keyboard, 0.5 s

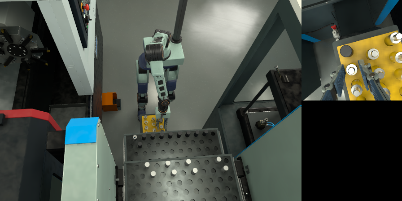R 142 1667 673, 2 97 -26, -100 0 -8, 34. Base. Camera 1723, 3 88 47, 100 -4 0

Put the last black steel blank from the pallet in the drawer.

> r23 w1 z4
